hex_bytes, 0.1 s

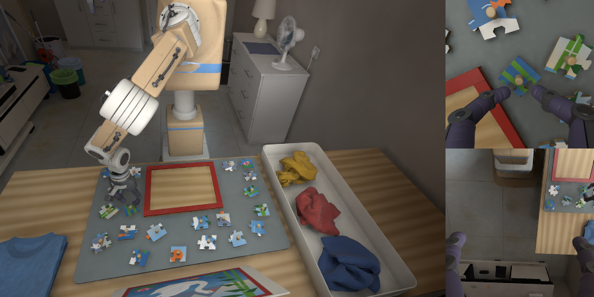R -390 189 858, 0 100 0, 19 0 -98, 126, tips 0 -74 146, 0 74 147. L -273 738 478, 0 100 0, -99 0 17, 24, tips 0 22 145, 0 -19 146. Base. Camera 805, 7 68 73, 100 -10 0

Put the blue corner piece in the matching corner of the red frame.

80080080080080080000080080080080080080080D7F682F800800800C63800800800800800800800800800
